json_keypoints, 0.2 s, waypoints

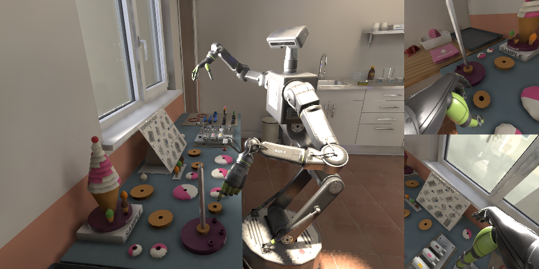R 472 -344 442, -1 18 -98, 100 10 1, 96, tips 15 -12 123, 21 106 124, 4 106 125, -13 107 122, -28 104 102. L 411 443 84, 40 -15 -90, -35 -94 0, 49, tips 15 -3 124, 15 -90 125, 6 -44 74, -10 -40 66, -21 -39 59. Base. Camera 474 1270 648, 1 -94 -35, -100 0 -4
{"right": {"points": [473.2, -366.4, 559.9, 414.3, -350.0, 441.5, 529.7, -338.7, 442.5], "thumb": [15.0, -12.1, 123.1], "index": [21.1, 105.7, 124.2], "middle": [3.9, 106.4, 125.3], "ring": [-12.5, 106.8, 121.6], "little": [-28.2, 104.4, 102.2]}, "left": {"points": [362.8, 460.8, 192.4, 399.1, 410.5, 84.1, 423.4, 474.7, 84.1], "thumb": [14.9, -3.1, 124.2], "index": [15.3, -89.9, 125.0], "middle": [6.4, -43.6, 74.2], "ring": [-9.7, -40.0, 65.8], "little": [-21.1, -38.7, 59.3]}, "base": [0.0, 0.0, 0.000]}

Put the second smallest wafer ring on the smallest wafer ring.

{"right": {"points": [473.1, -366.4, 559.9, 414.2, -350.1, 441.5, 529.7, -338.7, 442.5], "thumb": [14.9, -12.0, 123.1], "index": [21.1, 105.6, 124.2], "middle": [3.9, 106.3, 125.3], "ring": [-12.6, 106.7, 121.6], "little": [-28.2, 104.3, 102.2]}, "left": {"points": [363.9, 461.0, 191.4, 400.1, 410.6, 83.1, 424.4, 474.9, 83.2], "thumb": [15.7, -2.9, 124.1], "index": [15.3, -90.0, 125.0], "middle": [6.4, -43.7, 73.7], "ring": [-9.7, -39.9, 65.5], "little": [-20.8, -38.6, 59.2]}}
